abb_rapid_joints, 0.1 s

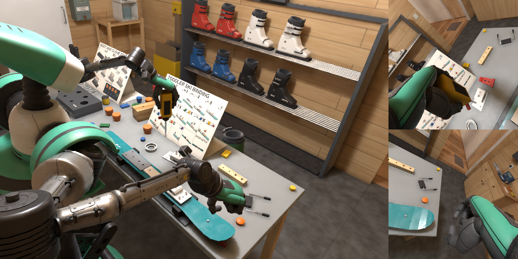R joints 66 139 -64 138 88 -43 35, 302 -478 226, 1 -1 -100, 92 -38 2, 6, tips 17 32 107, 18 63 108, 6 44 74, -10 40 66, -21 39 59. L joints 96 28 -68 109 66 -88 49, 478 -20 301, 1 2 -100, -89 45 0, 36, tips 15 -22 124, 21 -72 126, 4 -73 126, -12 -66 122, -28 -68 109. Torso joints 253. Base. Camera -129 -750 817, 61 57 -55, 70 -71 5
T_ROB_R: MoveAbsJ [65.7,139.4,-64.0,137.8,87.8,-42.8,35.1], vmax, fine, tool0;
T_ROB_R: g_MoveTo 6.4;
T_ROB_R: Set_thumb [17.3,31.7,106.8];
T_ROB_R: Set_index [17.8,62.5,107.6];
T_ROB_R: Set_middle [6.3,43.7,74.3];
T_ROB_R: Set_ring [-9.7,40.3,65.7];
T_ROB_R: Set_little [-21.0,39.1,59.5];
T_ROB_L: MoveAbsJ [95.7,28.2,-68.2,108.6,65.9,-88.0,49.2], vmax, fine, tool0;
T_ROB_L: g_MoveTo 35.7;
T_ROB_L: Set_thumb [14.7,-21.8,124.3];
T_ROB_L: Set_index [20.9,-72.4,125.5];
T_ROB_L: Set_middle [3.8,-72.6,125.9];
T_ROB_L: Set_ring [-12.5,-65.9,122.0];
T_ROB_L: Set_little [-27.8,-67.6,109.5];
Set_torso [252.7];
Set_base [0.0,0.0,0.0];

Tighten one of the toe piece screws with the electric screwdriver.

T_ROB_R: MoveAbsJ [65.7,139.5,-64.0,137.8,87.9,-42.7,35.1], vmax, fine, tool0;
T_ROB_R: g_MoveTo 5.8;
T_ROB_R: Set_thumb [17.4,32.3,106.9];
T_ROB_R: Set_index [17.6,62.7,107.4];
T_ROB_R: Set_middle [6.3,43.9,74.5];
T_ROB_R: Set_ring [-9.8,40.3,65.7];
T_ROB_R: Set_little [-21.6,38.9,59.6];
T_ROB_L: MoveAbsJ [95.0,24.1,-67.7,107.4,67.7,-85.0,43.4], vmax, fine, tool0;
T_ROB_L: g_MoveTo 20.7;
T_ROB_L: Set_thumb [17.5,-57.8,111.3];
T_ROB_L: Set_index [20.2,-49.7,119.1];
T_ROB_L: Set_middle [4.7,-57.9,121.3];
T_ROB_L: Set_ring [-12.4,-65.4,121.8];
T_ROB_L: Set_little [-27.7,-67.5,109.4];
